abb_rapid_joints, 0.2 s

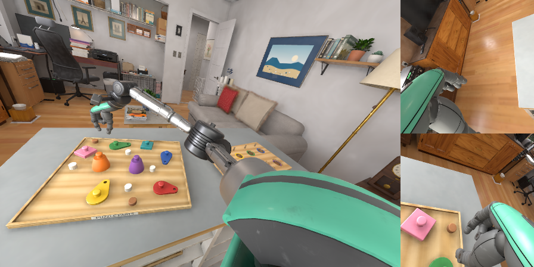R joints 91 39 -59 58 74 -66 -8, 743 -280 79, 0 1 -100, 93 36 0, 16, tips 14 25 124, 15 68 126, 6 43 74, -10 40 66, -21 39 59. L joints 126 55 -53 109 89 -116 51, 448 220 385, 0 0 -100, -100 0 0, 96, tips 15 12 123, 21 -106 124, 4 -106 125, -13 -107 122, -28 -104 102. Torso joints 150. Base. Head -55 20. Camera 179 -76 415, 43 -77 -47, -79 -57 21
T_ROB_R: MoveAbsJ [91.1,38.8,-58.8,58.1,73.9,-65.9,-7.9], vmax, fine, tool0;
T_ROB_R: g_MoveTo 15.7;
T_ROB_R: Set_thumb [14.5,25.2,124.5];
T_ROB_R: Set_index [15.3,68.4,125.6];
T_ROB_R: Set_middle [6.2,43.3,73.7];
T_ROB_R: Set_ring [-9.9,40.0,66.3];
T_ROB_R: Set_little [-21.1,39.4,59.5];
T_ROB_L: MoveAbsJ [126.4,54.8,-53.2,108.8,88.9,-115.6,50.9], vmax, fine, tool0;
T_ROB_L: g_MoveTo 96.0;
T_ROB_L: Set_thumb [15.1,12.0,123.1];
T_ROB_L: Set_index [21.1,-105.7,124.2];
T_ROB_L: Set_middle [4.0,-106.2,125.3];
T_ROB_L: Set_ring [-12.5,-106.9,121.5];
T_ROB_L: Set_little [-28.1,-104.4,102.2];
Set_torso [150.4];
Set_base [0.0,0.0,0.0];
Set_head [-55.2,20.3];

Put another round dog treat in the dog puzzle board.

T_ROB_R: MoveAbsJ [92.3,31.4,-59.2,47.8,72.9,-63.0,-11.9], vmax, fine, tool0;
T_ROB_R: g_MoveTo 15.3;
T_ROB_R: Set_thumb [14.6,25.2,124.5];
T_ROB_R: Set_index [15.2,68.1,125.6];
T_ROB_R: Set_middle [6.1,43.4,73.9];
T_ROB_R: Set_ring [-9.9,39.9,65.9];
T_ROB_R: Set_little [-21.8,39.5,59.0];
T_ROB_L: MoveAbsJ [126.5,54.7,-53.2,108.8,89.0,-115.6,51.0], vmax, fine, tool0;
Set_base [-0.1,0.0,0.0];
